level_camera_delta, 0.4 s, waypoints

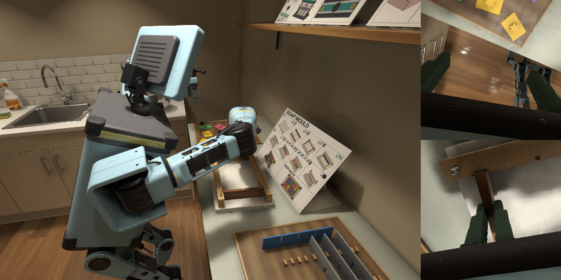R 117 595 898, 0 100 0, 10 0 -100, 11. L -122 393 1203, 0 100 0, 33 0 -94, 110. Base. Camera 674, -2 49 87, 100 4 0

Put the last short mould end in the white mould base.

R499511500500500500489 L500500500
